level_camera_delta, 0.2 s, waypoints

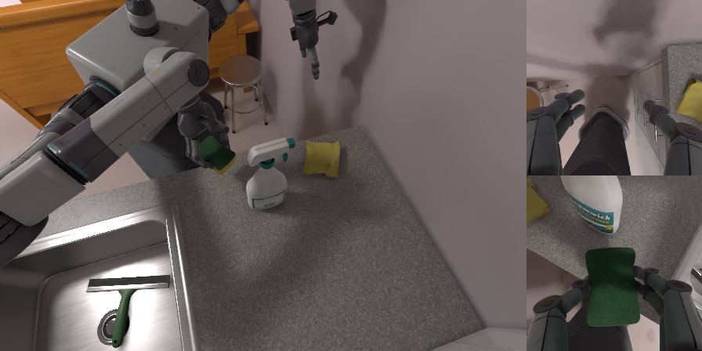R -130 571 365, 25 93 -27, -64 -4 -76, 45, tips 0 -33 146, 12 30 147, -12 30 147. L 144 540 679, 27 96 7, 18 3 -98, 82, tips 0 50 146, 12 -49 147, -12 -49 147. Camera 1602, -1 88 47, 100 1 0

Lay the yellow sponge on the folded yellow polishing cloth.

R525499529500520500483t500506499i500495499m500495499 L500500500500500500499t500501500i500500500m500500500
